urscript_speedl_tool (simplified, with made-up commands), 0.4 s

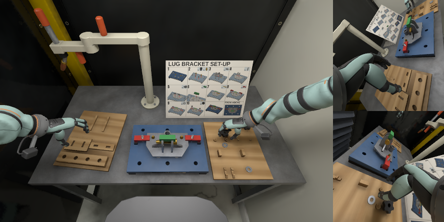R 261 592 331, -5 99 -12, -95 -1 31, 23, tips 13 15 104, 13 64 105, 6 37 62. L -315 478 265, 1 100 0, -64 0 -77, 60, tips 13 -3 104, 20 -75 105, 5 -75 105. Base. Head 0 50. Camera 690, 0 78 62, 100 0 0

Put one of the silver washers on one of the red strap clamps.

right: speedl(in_tool([-0.021, -0.044, 0.092, 0.06, 0.05, -0.39]), a=5)
right: rq_move(181)
right: set_thumb([0.000, 0.000, 0.000])
right: set_index([0.000, 0.000, 0.000])
right: set_middle([0.000, 0.000, 0.000])
left: speedl(in_tool([0.002, -0.001, -0.001, 0.00, 0.00, 0.00]), a=5)
left: rq_move(66)
left: set_thumb([0.000, 0.000, 0.000])
left: set_index([0.000, 0.000, 0.000])
left: set_middle([0.000, 0.000, 0.000])
set_base([0.000, 0.000, 0.000])
set_head([0.00, 0.00])
